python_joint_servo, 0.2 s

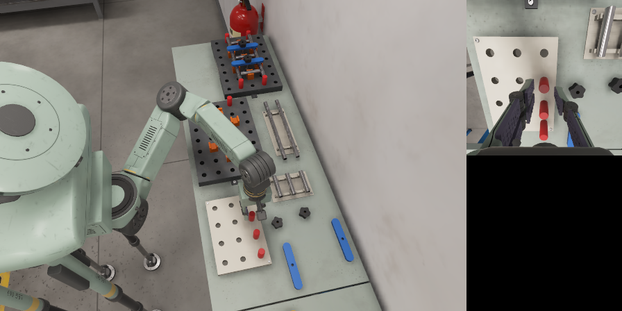R joints -58 110 70 120 63 97 23, 600 -50 86, 0 0 -100, 100 0 0, 33. Torso joints 581. Base. Camera 462 -431 1006, 11 54 -84, 98 -20 0
arm.servo_j([-1.012, 1.917, 1.213, 2.087, 1.093, 1.685, 0.405])
arm.gripper.move(0.033)
torso.move(0.581)
base.move(0.000, 0.000, 0.000)

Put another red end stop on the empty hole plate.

arm.servo_j([-1.011, 1.900, 1.242, 2.110, 1.120, 1.663, 0.397])
